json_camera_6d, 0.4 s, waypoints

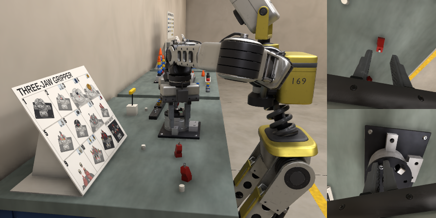R 39 -6 1225, 1 97 26, 98 -5 18, 8. L 48 44 942, 1 96 26, 99 -5 16, 36. Base. Camera 1257, 0 -97 -26
{"right": {"position": [0.039, -0.006, 1.225], "rotation": [-0.189, -0.253, 0.949, 0.982, -0.054, 0.181], "gripper": 0.008}, "left": {"position": [0.048, 0.044, 0.942], "rotation": [-0.172, -0.258, 0.951, 0.985, -0.051, 0.165], "gripper": 0.036}, "base": [0.000, 0.000, 0.000]}

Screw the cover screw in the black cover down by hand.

{"right": {"position": [0.039, -0.006, 1.226], "rotation": [-0.181, -0.253, 0.950, 0.983, -0.052, 0.173], "gripper": 0.023}, "left": {"position": [0.048, 0.044, 0.943], "rotation": [-0.172, -0.258, 0.951, 0.985, -0.051, 0.165], "gripper": 0.036}, "base": [0.000, 0.000, 0.000]}
